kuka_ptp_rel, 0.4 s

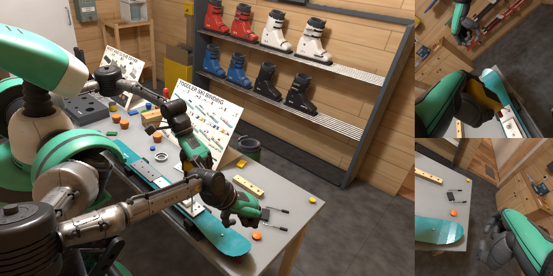R joints 66 139 -64 138 88 -43 35, 300 -477 227, 2 -1 -100, 92 -38 2, 6, tips 17 32 107, 18 63 108, 6 44 74, -10 40 66, -21 39 59. L joints 101 -2 -89 88 95 -53 -1, 342 -257 216, 0 -2 -100, 1 100 -2, 36, tips 15 -21 124, 21 -72 125, 4 -71 125, -13 -63 121, -28 -68 109. Torso joints 254. Base. Camera -129 -750 817, 61 57 -55, 70 -71 5

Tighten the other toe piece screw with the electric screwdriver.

R: PTP_REL {A1 -0.02, A2 -0.05, A3 -0.02, A4 -0.06, A5 -0.01, A6 0.01, A7 -0.01}
R: GRIP(5.8)
L: PTP_REL {A1 -0.36, A2 -0.07, A3 -0.05, A4 -0.11, A5 -0.08, A6 0.23, A7 -0.61}
L: GRIP(20.5)
